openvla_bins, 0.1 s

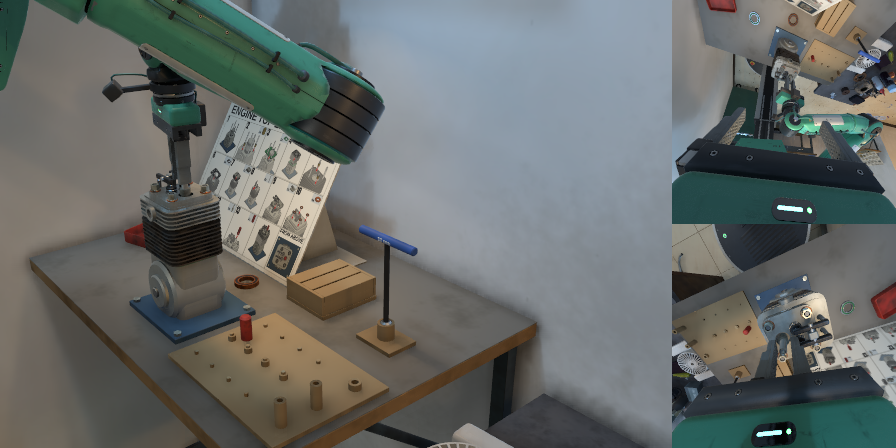R -251 -81 1168, 1 93 38, -48 -33 81, 20. L -168 -445 1240, -27 95 -13, 79 14 -60, 110. Base. Camera 610, -1 -93 -38

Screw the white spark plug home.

129 128 128 128 91 113 47 128 128 128 128 128 128 255 128 128 128
